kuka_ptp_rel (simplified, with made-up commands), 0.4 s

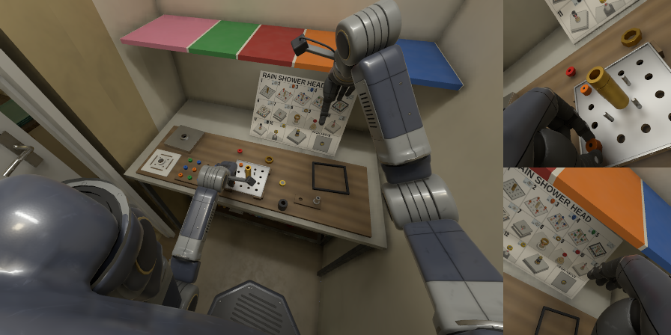R joints -8 76 -36 71 19 -106 40, 592 16 372, 0 0 -100, 100 0 0, 96, tips 15 -12 123, 21 106 124, 4 106 125, -13 107 122, -28 104 102. L joints 38 -2 -29 106 -6 -64 7, 460 262 47, 5 1 -100, -96 -26 -5, 2, tips 16 -35 124, 16 -58 125, 7 -45 63, -10 -43 56, -22 -42 51. Torso joints 656. Camera 102 30 689, 56 24 -80, 39 -92 0

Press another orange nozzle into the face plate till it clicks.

L: GRIP(0.0)
L: SET_thumb({thumb_x -0.3, thumb_y 2.3, thumb_z 0.9})
L: SET_index({index_x -0.2, index_y -1.1, index_z 0.9})
